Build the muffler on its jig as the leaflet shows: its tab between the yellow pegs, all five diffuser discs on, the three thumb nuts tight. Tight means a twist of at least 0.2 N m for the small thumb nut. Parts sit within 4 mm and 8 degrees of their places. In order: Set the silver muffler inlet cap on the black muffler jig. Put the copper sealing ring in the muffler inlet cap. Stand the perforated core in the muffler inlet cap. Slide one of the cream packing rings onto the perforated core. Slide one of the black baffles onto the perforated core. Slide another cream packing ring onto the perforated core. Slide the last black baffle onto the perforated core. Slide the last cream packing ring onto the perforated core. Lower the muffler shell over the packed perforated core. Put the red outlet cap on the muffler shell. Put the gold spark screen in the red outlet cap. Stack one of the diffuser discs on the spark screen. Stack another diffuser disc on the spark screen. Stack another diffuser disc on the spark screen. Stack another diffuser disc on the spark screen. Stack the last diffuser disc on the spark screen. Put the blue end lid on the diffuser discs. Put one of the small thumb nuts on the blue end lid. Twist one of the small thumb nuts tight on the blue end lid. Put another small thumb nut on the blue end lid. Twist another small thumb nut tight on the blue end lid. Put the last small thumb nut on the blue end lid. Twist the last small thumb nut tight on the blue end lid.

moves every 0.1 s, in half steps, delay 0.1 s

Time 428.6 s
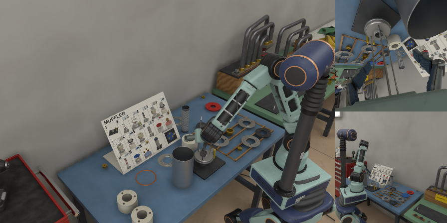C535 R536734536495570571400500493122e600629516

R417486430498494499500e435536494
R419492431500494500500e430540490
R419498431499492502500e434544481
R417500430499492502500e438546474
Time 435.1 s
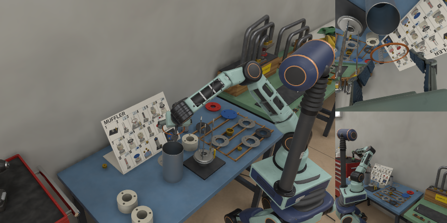C535 R507710534492573568401499489107e584644536

R594458527499508497500e594448506
R599464531e603448500
R599474531501506498500e605454492
R591482528501506498500e599464487
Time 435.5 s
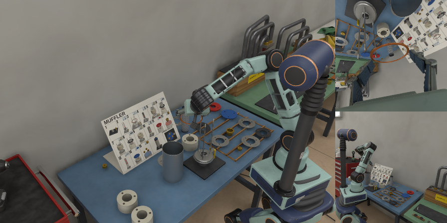C535 R528701540494573568400500492107e606632537

R571494522e579474484
R550506515498504499500e552484486
R523512508e523494494
R508514503
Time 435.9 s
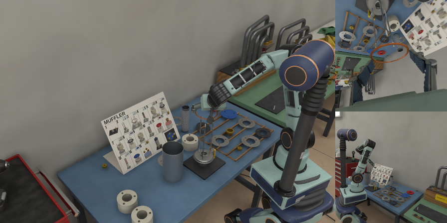C535 R544699545496573569400500494107e623626534

R500510500
hold
hold
hold
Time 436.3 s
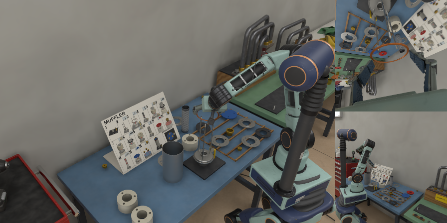C535 R545701545497573568400500495107e624625533

hold
hold
R500528500
R499558497e477504502
R497576498e465510511
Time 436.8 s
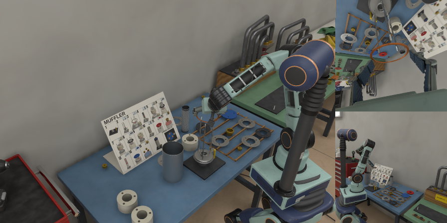C535 R545705545497573569400500495107e623626533

R498590499e456516520
R500596500e449524527
R500596500e444530531
R500596500e439534532
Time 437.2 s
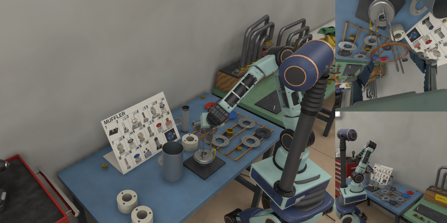C535 R545725545497572569400500495107e613629537

R501594498e437540531
R499584497e443540525
R498572499e452536519
R500558500e461530516
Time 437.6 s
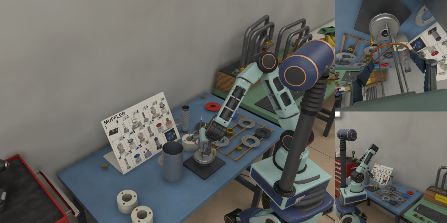C535 R545744545497572569400500495107e599638543

R500544500e471526512
R500530500
R500520500
R500508500
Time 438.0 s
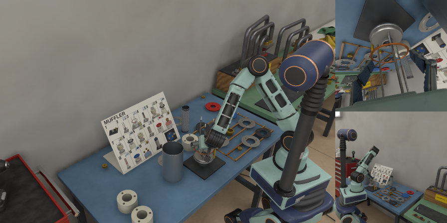C535 R545754545497573569400500495107e591644545

hold
hold
R500500500
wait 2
R499528497
R499552497
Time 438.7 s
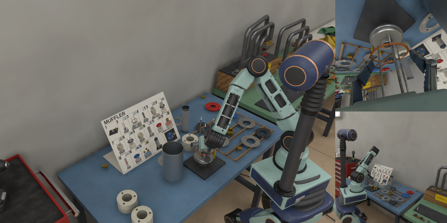C535 R545754545497573569400500495107e591644546

R498554499
R500542500e472530510
R500528500e482522510
R500520500e490514505
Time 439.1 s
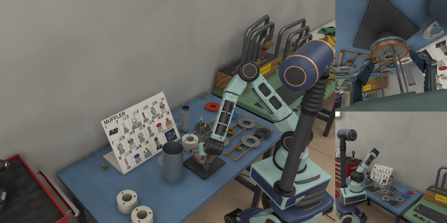C535 R545765544497572569400500495107e583652547

Re496506502
hold
R500500500
hold
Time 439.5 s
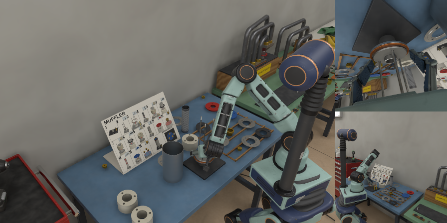C535 R545767544497573569400500495107e581654548

hold
R500500500500500500514
R500498500
hold
R500492500
R500466500
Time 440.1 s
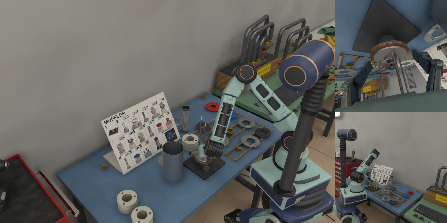C535 R545767544497573569400500495121e581653548

R500436500
R501412503e563442488
R500400504e574440486
R500396507e576442478
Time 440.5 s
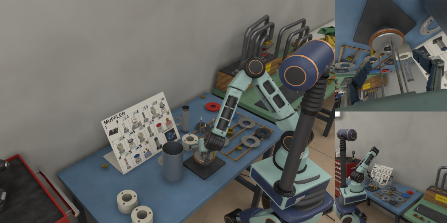C535 R545754545496573568400500495121e590644546

R498394511e579444473
R494398520500498500500e581452474
R491404532498494499500e582458479
R488422556492490497500e583472497
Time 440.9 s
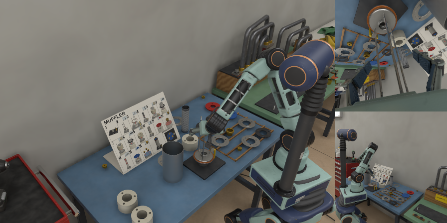C535 R544732547495573568400500494121e609632540

R481440578488484497500e580490520
R475466594485480497500e567510548
R473482601485478497500e553526570
R474494602483476496500e540536578
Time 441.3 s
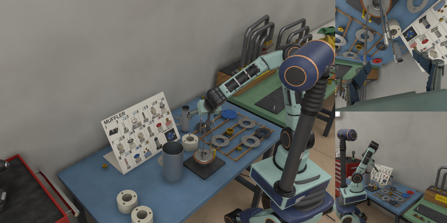C535 R540718562489579560402500482121e625630545

R474500602483476496500e531544577
R474506600484476495500e520550572
R474508602485476493500e508556572
R474508602485476493500e499560568
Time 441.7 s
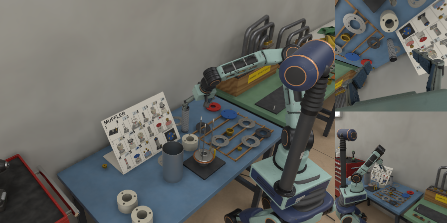C535 R534718585483587546406500465121e632639562

R475512601485478493500e489564562
R476520592487480494500e479560551
R480526580492484495500e477554540
R486530551497490498500
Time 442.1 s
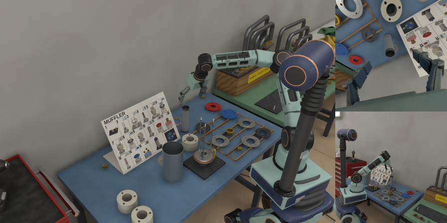C535 R529721606482593531414500449121e629653576

R493528522
R497516505
hold
hold
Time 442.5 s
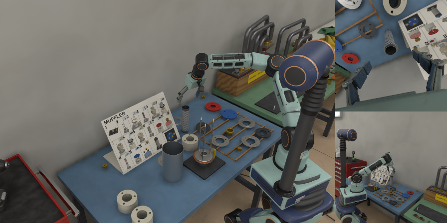C535 R527726614481594528416500445121e627659579

hold
R497528508500500500460
R494558513500500500460
R494570513500500500460e493530519
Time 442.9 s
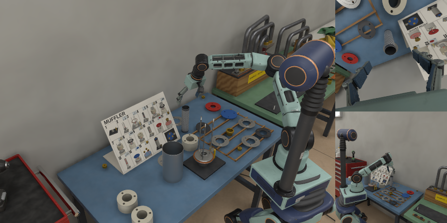C535 R527728614481594529416500446118e627660580

R497562505500500500460e495528518
R499548502500500500470
R500532500
R500516500
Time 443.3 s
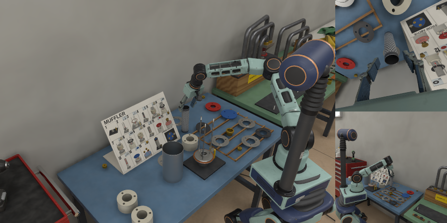C535 R526742616482594529416500446065e625665583

hold
hold
hold
R500500500500500500474
hold
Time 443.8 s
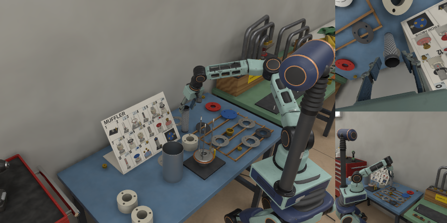C535 R526744616481594529416500446064e625666584

hold
hold
hold
hold
